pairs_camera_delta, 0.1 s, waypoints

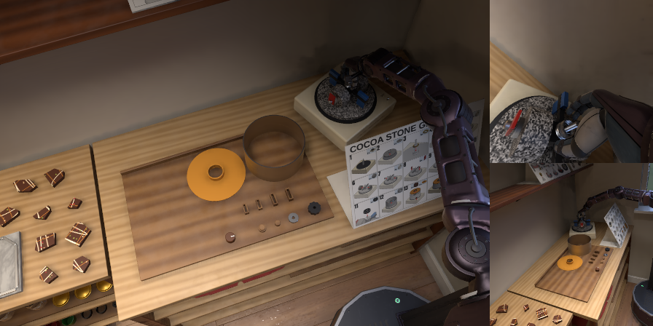R 337 -268 1239, 6 47 88, -26 -84 47, 44, tips 13 11 105, 20 67 105, 5 67 106, -9 35 50, -18 34 46. Base. Camera 1156, -7 -47 -88

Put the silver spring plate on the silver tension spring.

position x=+0 y=+0 z=-1 rotation rx=+0.3 ry=+0.2 rz=-0.1 grip=+1 thumb thumb_x=+0 thumb_y=+0 thumb_z=+0 index index_x=+0 index_y=+0 index_z=+0 middle middle_x=+0 middle_y=+0 middle_z=+0 ring ring_x=+0 ring_y=+0 ring_z=+3 little little_x=+1 little_y=-1 little_z=+4 | base forward=+0 left=+0 turn_left=+0.0
